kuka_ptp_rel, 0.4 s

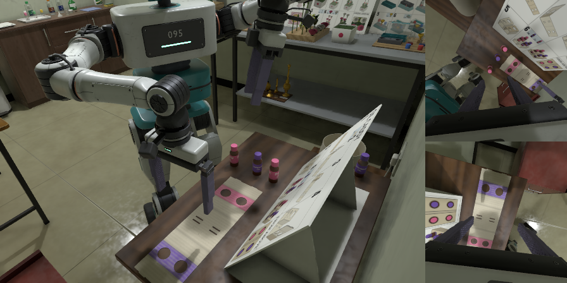R joints 92 22 -89 63 -89 93 -82, 581 -157 108, -1 0 -100, -84 -54 1, 128. L joints 119 30 -100 87 -57 88 -52, 467 94 259, -4 -20 -98, 95 -31 2, 65. Torso joints 280. Camera 1035 -267 582, -75 32 -58, 42 91 -5

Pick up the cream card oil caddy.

R: PTP_REL {A1 -4.02, A2 -7.72, A3 -1.29, A4 -15.73, A5 -1.83, A6 -4.36, A7 -2.74}
L: PTP_REL {A1 2.62, A2 0.26, A3 -3.90, A4 -5.99, A5 7.03, A6 -1.89, A7 27.31}
L: GRIP(36.6)
